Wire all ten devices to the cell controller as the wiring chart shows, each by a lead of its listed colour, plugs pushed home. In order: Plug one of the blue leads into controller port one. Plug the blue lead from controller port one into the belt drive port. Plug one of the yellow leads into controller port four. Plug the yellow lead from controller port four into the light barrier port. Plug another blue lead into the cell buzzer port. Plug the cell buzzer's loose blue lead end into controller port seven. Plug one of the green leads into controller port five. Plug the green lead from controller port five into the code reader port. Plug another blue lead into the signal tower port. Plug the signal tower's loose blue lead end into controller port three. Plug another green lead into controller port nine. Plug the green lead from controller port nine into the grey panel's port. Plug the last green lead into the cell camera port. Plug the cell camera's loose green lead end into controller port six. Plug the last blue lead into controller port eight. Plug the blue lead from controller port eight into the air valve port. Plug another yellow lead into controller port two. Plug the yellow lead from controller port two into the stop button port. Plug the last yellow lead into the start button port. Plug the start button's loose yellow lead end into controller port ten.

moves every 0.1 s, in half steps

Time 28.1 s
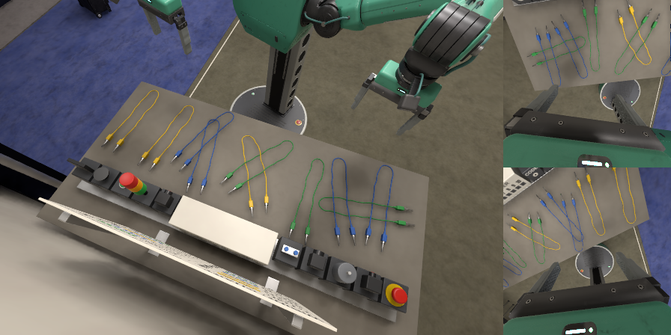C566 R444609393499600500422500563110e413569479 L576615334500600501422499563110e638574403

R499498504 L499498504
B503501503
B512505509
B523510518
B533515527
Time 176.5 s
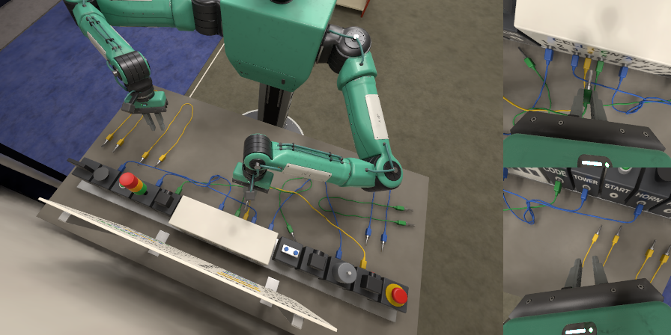C566 R419669361502596474400500492021e362623450 L495682307492597476406500533014e590652314

L393500555500504500500e390478489
L397502550500504500500e394494499
L409512539499504502500e406506507
L425522521499504502500
L448534499
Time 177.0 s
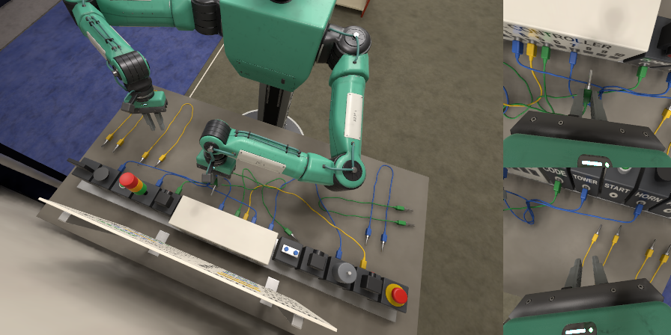C566 R419668361502596473400500492021e362622450 L469685318491597476407501536014e564650314

L472542483
L487536479
L496522484
L500510494
hold
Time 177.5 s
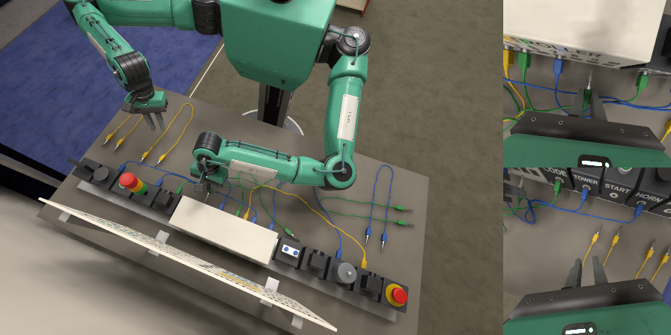C566 R419668361502596473400500492021e362622450 L464693314491597476407500537014e561654316

hold
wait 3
L504498499
hold
L504498499
hold
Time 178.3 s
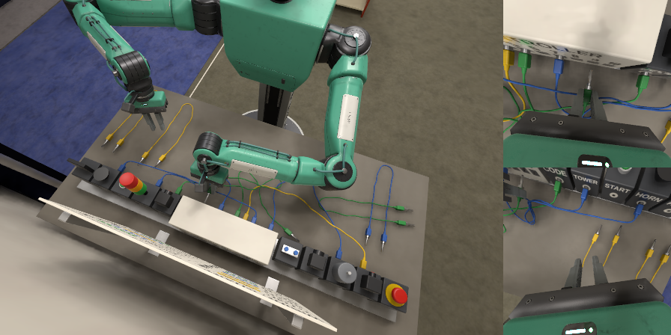C566 R419668361502596473400500492021e362623450 L464693314491597476407500537014e561654315

hold
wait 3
L501500498
L497502495
L495502490
L496500486
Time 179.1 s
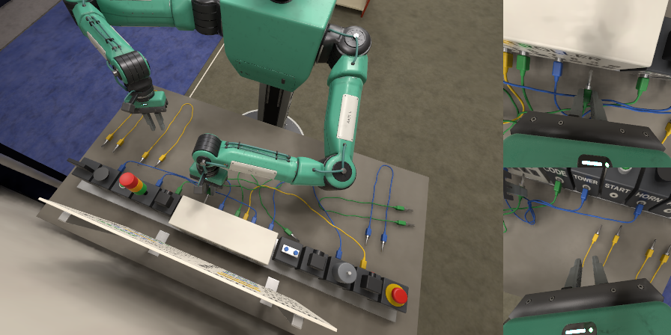C566 R419668361502596473400500492021e362622450 L463694312491597476407500537014e561654316

L497498482
L496498484
L499496491
hold
hold
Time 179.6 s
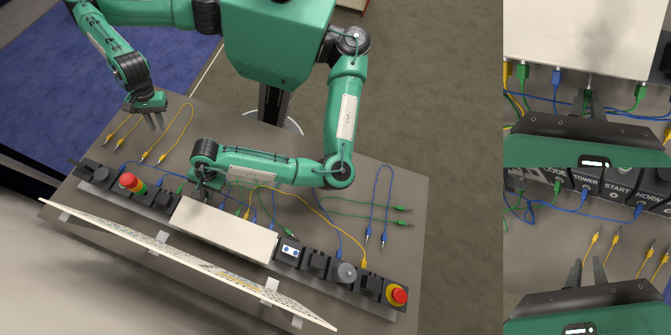C566 R419669361502596473400500492021e362623450 L462694309491597476407500537014e560653316

L502498501
hold
L502498501
L498498493500502500500
L496498484
L493498481
L492498479
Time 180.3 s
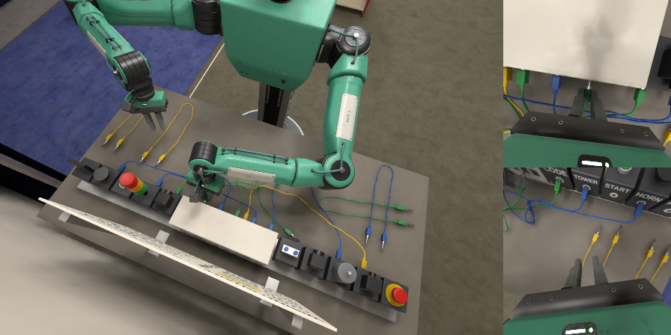C566 R419668361502596473400500492021e362622450 L461694307491597477407500538014e559653316

L494498479
L492498477
L491498474
L492498479
L495498484e496492499
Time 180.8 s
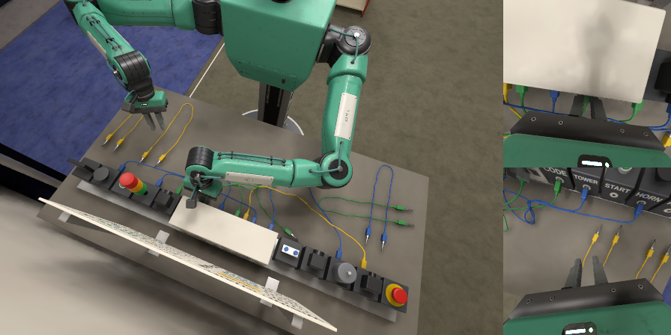C566 R419668361502596473400500492021e362623449 L460694304492597477407501538014e557652316

hold
L497498491
L499498496
L501498498
hold
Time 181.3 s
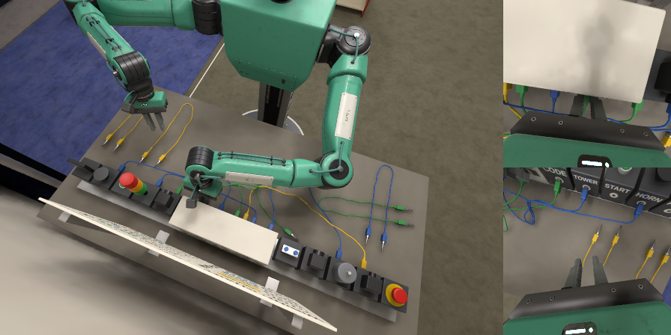C566 R419669361502596474400500492021e362623449 L460694304491597477407501537014e558652316

hold
L502498501500500500500
hold
hold
hold
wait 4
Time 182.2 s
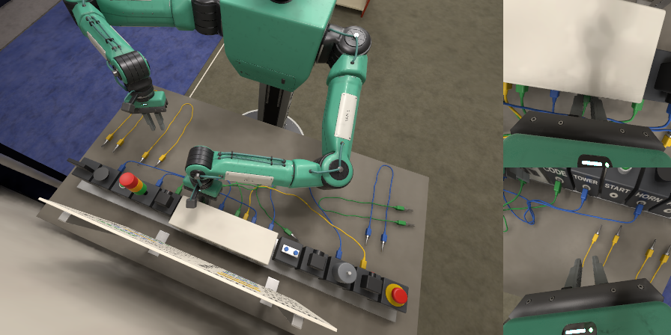C566 R419668361502596473400500492021e362623450 L460694304492597477407501537014e558652316

L504498501500500500510
L504498501500500500507
hold
L501492502499500502500
R504498501 L500484500
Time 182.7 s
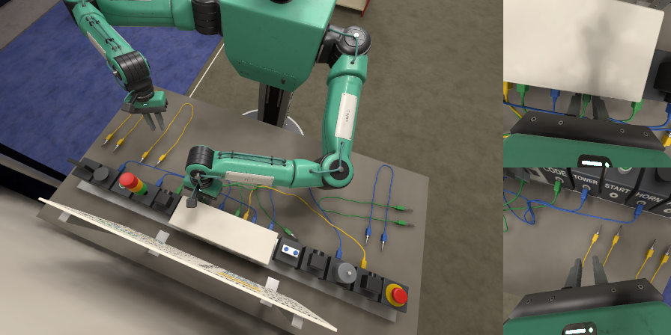C566 R419668361502596473400500492021e362622450 L460693304491597477407500537021e558652316

R512498493499498502500 L501468502499500502500
R526500483501494502500 L506452508
R552504466501490504500 L518442510499502502500
R577506448499484504500 L533444508
R596508433498480506500e532490374 L561456506500506500500
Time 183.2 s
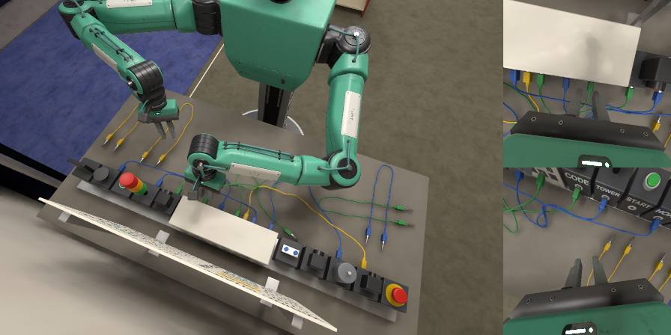C566 R431670352502596474402498482021e364622435 L465680305489597476408499539021e561647314

R606510426498478506500e547490362 L590468500500510500500
R611510423498478508500e557496363 L614478495500512500500
R613510426498478508500e565498371 L626486497501514498500
R611510423496478505500e575498379 L631488496501514498500
R610510423496478505500e583500387 L631488496500514500500
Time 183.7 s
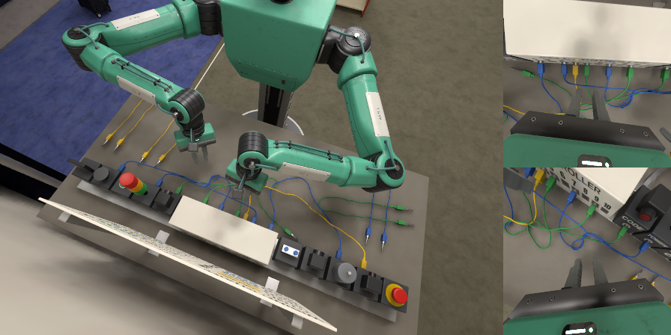C566 R461673330502596473408491463021e380620399 L496675304487597477413500550021e590646313

R611510423496478505500e589500395 L631488496500516500500
R609510425496478505500 L630488494501516498500e631488536
R609510425496476505500 L631488494501514498500e632480547
R607510424494476505500 L631488496500514500500
R607512424494478505500 L628488498501514498500
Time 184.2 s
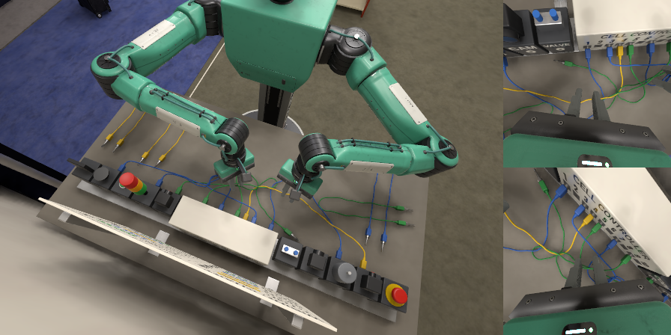C566 R491677309502596471418485444021e407620374 L532673302484596479421500562021e627642324

R608510422494478505500 L627488495501514498500
R605510423494478505500e615512445 L625488495500514500500
R605510423493478504500e618508455 L626488497501514498500
R605510423493478504500e622514462 L622486498501514498500e589470592
R600512426493478504500e624518471 L612488497500512500500
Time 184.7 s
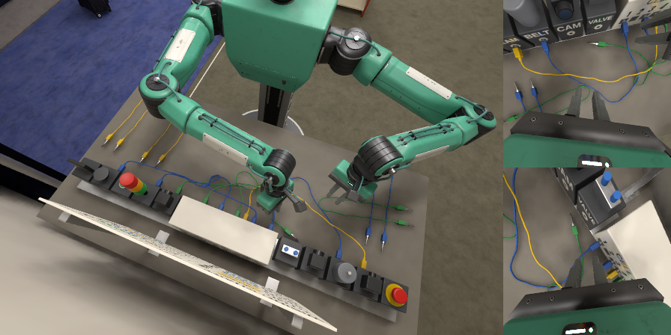C566 R520680288504595468432479430021e439623360 L566670300481597482430500571021e656636348

R581518439493482502500 L587488497500510500500
R560526456496486501500 L556494501
R531524474 L525494501501502498500
R510522488498498499500
R497512497
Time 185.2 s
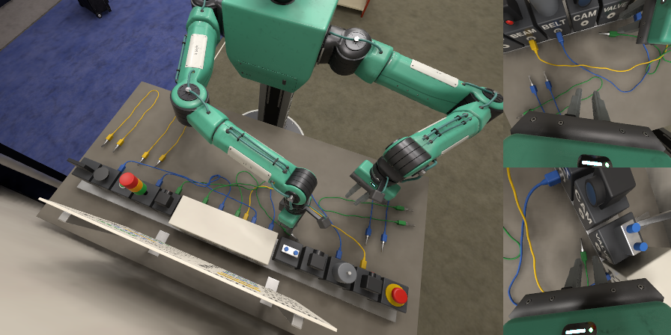C566 R532687279505594467439476425021e457628357 L577669299481597483433500574021e664632359

L498498501
hold
hold
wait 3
R495498503 L494498505
hold
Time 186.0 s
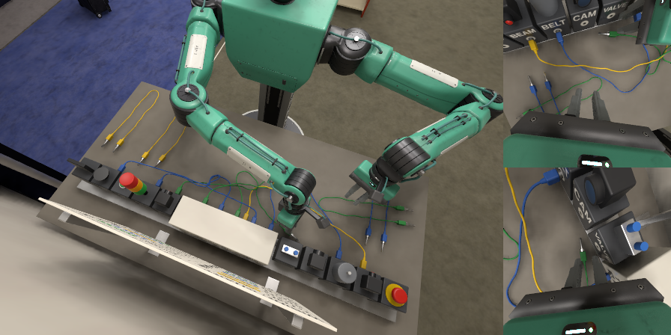C566 R531687279505594466439476425021e457629357 L576669299481597483433500574021e663632359

hold
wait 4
R499506504498500499507
R501516502
R500534500
R501548498
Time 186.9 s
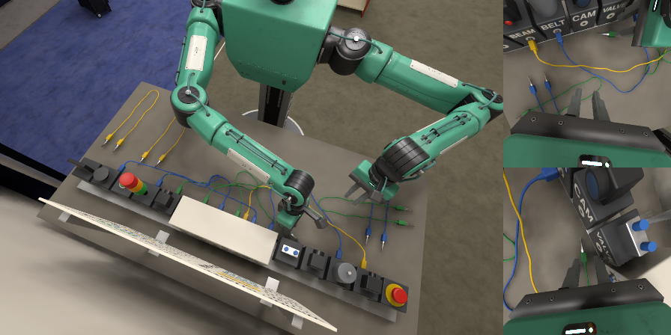C566 R531691279505594466439476425028e457631357 L576669299481597483433500574021e663632359

R501552498
R500546500e517522499
R499530502
R499514502
R499506504
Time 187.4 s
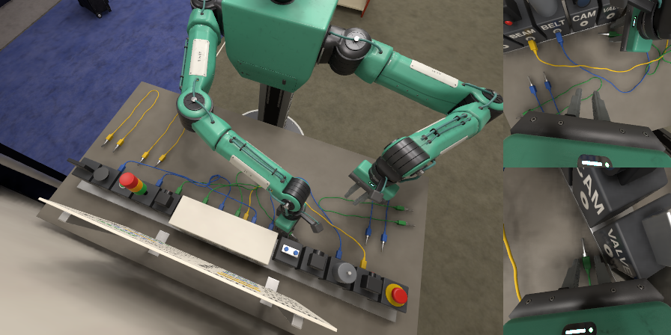C566 R532702278505594466439476425028e459637357 L576669299481597483433500574021e663632359

hold
hold
hold
R498496501500500500472
hold
hold
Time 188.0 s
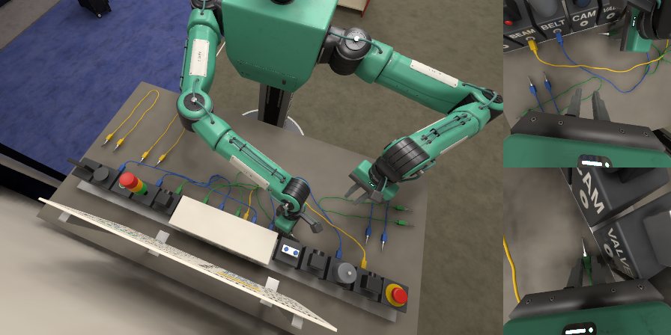C566 R532702278505594466439476425015e459637357 L576669299481597483433500574021e663632359

hold
R499494502
R499482502
R499458502
R497430503 L499496504
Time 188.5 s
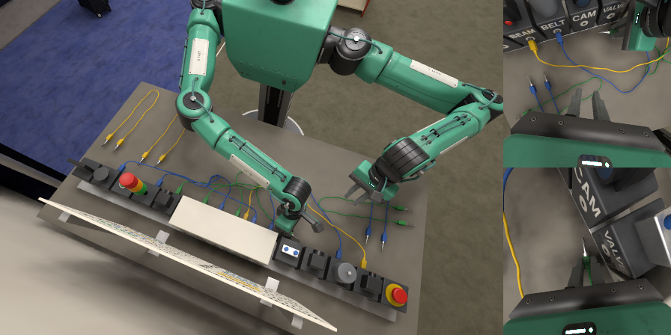C566 R532698278505594466439476425014e458635357 L576669299481597483433500574021e663632359

R489418507500502500500
R475420513500506500500
R453442525501512498500e451460504
R426466538502516499500
R404484548503520497500
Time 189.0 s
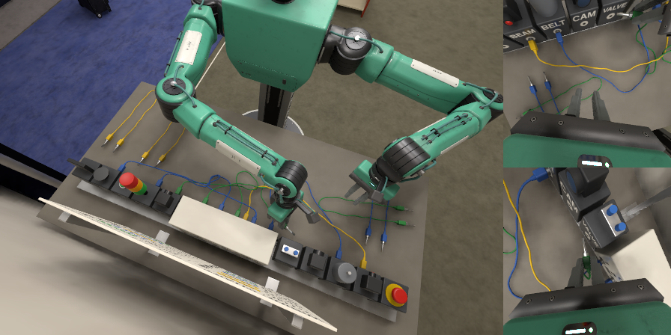C566 R522681283503594465433477430014e446624358 L576669299481597483433500574021e663632359

R394494553505522497500
R391498554505524497500e401496528
R393500555505524497500e403492535
R393502555503524497500e406496540
R391502554503524497500e409502545
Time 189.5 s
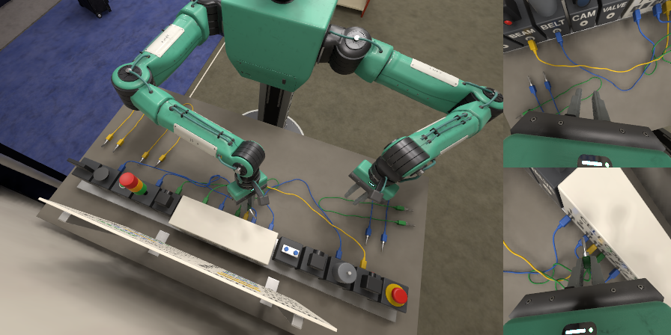C566 R494680297500595467418481446014e417622367 L576669299481597483433500574021e664632359

R389500554503524497500e408500553
R389500554506524495500e413502557 Le499502498
R391500554506524495500e416506562
R391500554503524497500e421504566
R391504556501524496500e420504576
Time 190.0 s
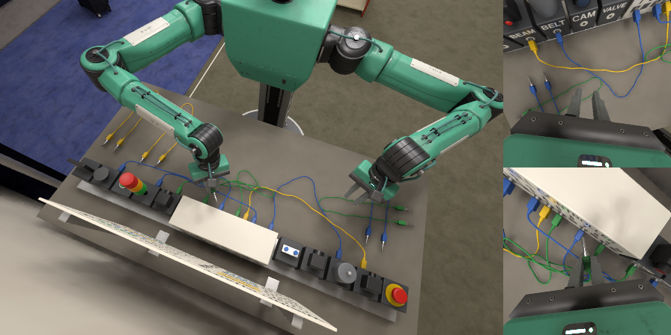C566 R464681311496595470407486465014e393623384 L576669299481597483433500574021e664631359

R391500554501524496500e425506580
R391500554503524497500e434504580
R391500554503524497500e439502584
R393500555501524496500e444506587
R394498553501524496500e446506594
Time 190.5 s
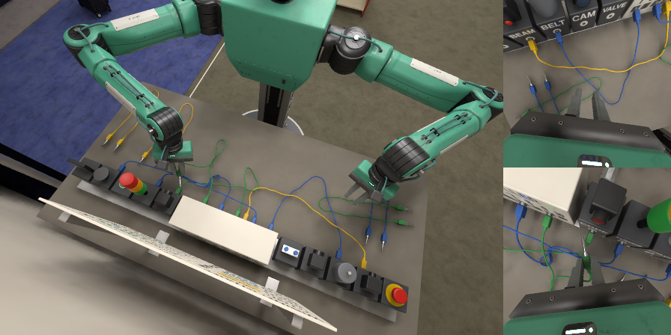C566 R435681325494596472401490486014e375624408 L576669299481597483433500574021e664631359

R392498553502524494500e455506593
R394500553502524494500e460506595
R391500554499524496500e466504598
R393500555499524498500e473506594
R394498553499524496500e478508594
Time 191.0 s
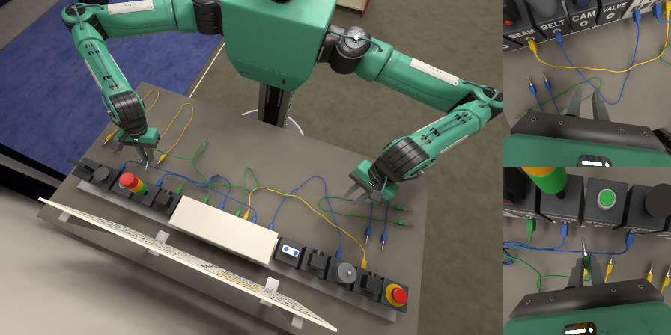C566 R406681340492596474401495509014e364625435 L576669299481597483433500574021e664631359

R394500553501524496500e486506586 Le499504498
R392500553501524496500e489506582
R394500553499524496500e495508578
R400504545499522498500e498502568
R415516530499518498500
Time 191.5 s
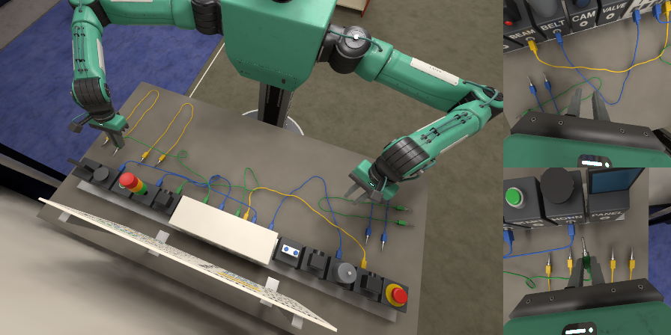C566 R378682353491596475405499530014e362626457 L576669299481597483433500574021e664631359

R434528509499514498500
R458540487500508500500
R477540480
R489528482
R497514491
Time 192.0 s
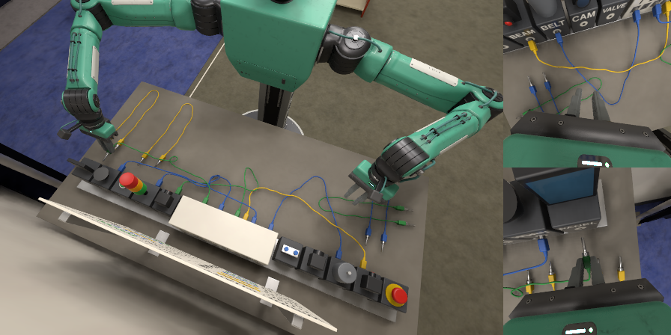C566 R367691351490597476407500537014e362629457 L576669299481597483433500574021e664632359

hold
hold
hold
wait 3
R504500501
hold
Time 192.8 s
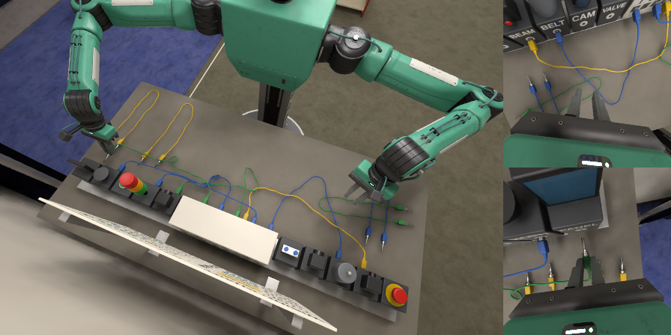C566 R367692351490597476407500537014e362629456 L576669299481597483433500574021e664632359

R502498501
hold
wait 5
R498496499
R495496494
R495496488
